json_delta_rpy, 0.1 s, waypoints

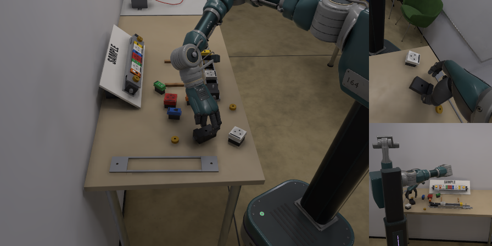R 379 -263 64, 0 0 -100, -6 100 0, 60, tips 15 9 124, 24 85 125, 6 84 125, -10 40 66, -21 40 59. Base. Camera 790 294 744, -36 -61 -70, -87 49 2

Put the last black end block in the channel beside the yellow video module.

{"arm": {"position": {"x": 0.1, "y": 0.2, "z": -0.1}, "rotation": {"roll": 0.2, "pitch": -0.1, "yaw": 0.1}, "thumb": {"thumb_x": 0.0, "thumb_y": 0.3, "thumb_z": 0.0}, "index": {"index_x": 0.0, "index_y": -0.2, "index_z": 0.0}, "ring": {"ring_x": -0.1, "ring_y": 0.9, "ring_z": -0.8}, "little": {"little_x": -0.5, "little_y": 0.0, "little_z": -0.6}}, "base": {"forward": 0.1, "left": 0.0, "turn_left": 0.0}}
